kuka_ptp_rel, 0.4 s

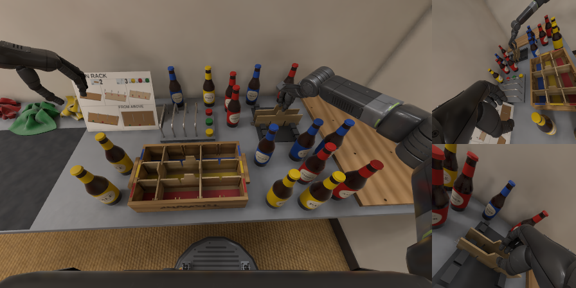R joints 79 42 -86 69 63 -48 33, 655 -292 928, 4 0 -100, 100 4 4, 13, tips 15 33 125, 21 61 125, 4 61 125, -12 62 122, -27 64 109. L joints 94 77 -72 91 118 -78 -39, 443 380 1144, 5 -7 -100, -57 82 -9, 40, tips 15 -19 125, 21 -74 125, 4 -74 126, -13 -75 122, -28 -76 110. Torso joints 332. Base. Head 0 52. Camera 76 1 1416, 61 0 -79, 0 -100 0

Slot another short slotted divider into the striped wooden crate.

R: PTP_REL {A1 -1.62, A2 -0.39, A3 -0.05, A4 -1.07, A5 -0.73, A6 1.70, A7 0.03}
R: GRIP(13.6)
L: GRIP(40.2)
